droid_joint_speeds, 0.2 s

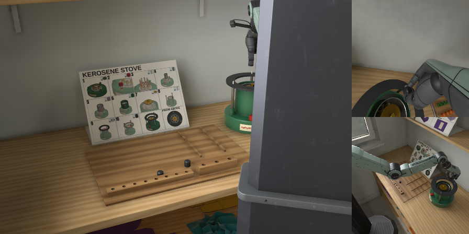R joints -13 44 62 -7 -71 11, 832 171 269, -1 0 -100, 100 4 -1, 6, tips 20 40 148, 21 74 150, 9 54 76, -14 51 67. Torso joints 830. Base. Camera -787 89 721, 88 23 -41, 24 -97 -2

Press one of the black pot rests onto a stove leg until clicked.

[0.06, 0.46, -0.93, -0.01, 0.45, 0.07, 1.00, 0.000, 0.000, 0.000, 0.000, 0.000, 0.000, 0.000, 0.000, 0.000, 0.000, 0.000, 0.000, 0.000, 0.000, 0.000, 0.00]
